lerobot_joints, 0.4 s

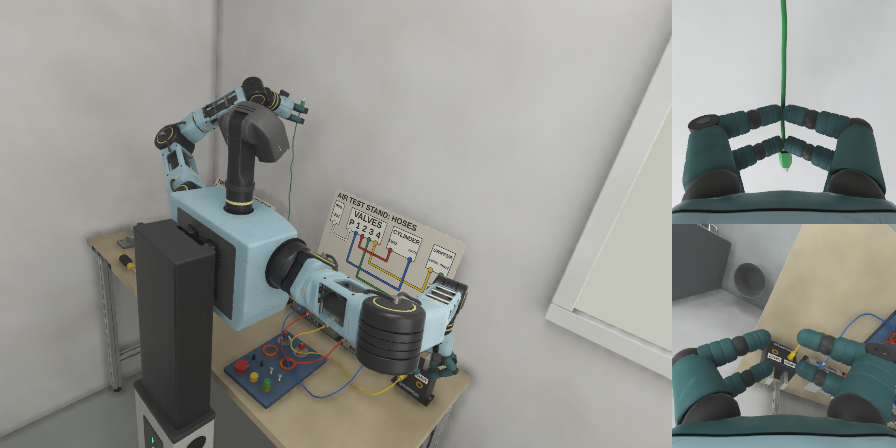R joints 57 122 -66 132 -81 76 73, 270 -449 221, 0 0 -100, -50 87 0, 22, tips 19 -19 109, 19 19 109, -19 19 109, -19 -19 109. L joints 146 69 -97 107 79 -72 -50, 525 322 653, 94 0 -34, 0 100 0, 0, tips 19 6 110, 19 -8 110, -19 -7 110, -19 8 109. Torso joints 828. Base. Camera -439 -681 856, 72 57 -39, 66 -73 15
{"right_j1.pos": 57.4, "right_j2.pos": 121.7, "right_j3.pos": -66.1, "right_j4.pos": 131.6, "right_j5.pos": -80.7, "right_j6.pos": 75.8, "right_j7.pos": 72.5, "right_grip.pos": 19, "right_thumb_x.pos": 18.6, "right_thumb_y.pos": -18.8, "right_thumb_z.pos": 108.9, "right_index_x.pos": 18.6, "right_index_y.pos": 19.1, "right_index_z.pos": 109.2, "right_middle_x.pos": -18.6, "right_middle_y.pos": 19.0, "right_middle_z.pos": 109.0, "right_ring_x.pos": -18.6, "right_ring_y.pos": -19.1, "right_ring_z.pos": 109.3, "left_j1.pos": 145.9, "left_j2.pos": 69.4, "left_j3.pos": -97.0, "left_j4.pos": 106.6, "left_j5.pos": 78.9, "left_j6.pos": -72.1, "left_j7.pos": -50.5, "left_grip.pos": 0, "left_thumb_x.pos": 18.6, "left_thumb_y.pos": 5.7, "left_thumb_z.pos": 109.9, "left_index_x.pos": 18.6, "left_index_y.pos": -8.2, "left_index_z.pos": 109.9, "left_middle_x.pos": -18.6, "left_middle_y.pos": -7.1, "left_middle_z.pos": 109.7, "left_ring_x.pos": -18.6, "left_ring_y.pos": 7.5, "left_ring_z.pos": 109.4, "t1.pos": 827.7, "forward.pos": 0.0, "left.pos": 0.0, "turn_left.pos": 0.0}

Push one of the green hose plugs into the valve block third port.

{"right_j1.pos": 57.4, "right_j2.pos": 121.8, "right_j3.pos": -66.1, "right_j4.pos": 131.6, "right_j5.pos": -80.7, "right_j6.pos": 75.8, "right_j7.pos": 72.5, "right_grip.pos": 20, "right_thumb_x.pos": 18.6, "right_thumb_y.pos": -18.9, "right_thumb_z.pos": 108.9, "right_index_x.pos": 18.6, "right_index_y.pos": 19.7, "right_index_z.pos": 109.3, "right_middle_x.pos": -18.6, "right_middle_y.pos": 18.6, "right_middle_z.pos": 109.3, "right_ring_x.pos": -18.6, "right_ring_y.pos": -18.8, "right_ring_z.pos": 109.5, "left_j1.pos": 145.9, "left_j2.pos": 69.4, "left_j3.pos": -97.0, "left_j4.pos": 106.6, "left_j5.pos": 78.9, "left_j6.pos": -72.2, "left_j7.pos": -50.5, "left_grip.pos": 0, "left_thumb_x.pos": 18.6, "left_thumb_y.pos": 1.9, "left_thumb_z.pos": 107.4, "left_index_x.pos": 18.6, "left_index_y.pos": -3.5, "left_index_z.pos": 107.0, "left_middle_x.pos": -18.6, "left_middle_y.pos": -4.0, "left_middle_z.pos": 107.6, "left_ring_x.pos": -18.6, "left_ring_y.pos": 3.9, "left_ring_z.pos": 107.3, "t1.pos": 827.7, "forward.pos": 0.0, "left.pos": 0.1, "turn_left.pos": 0.0}
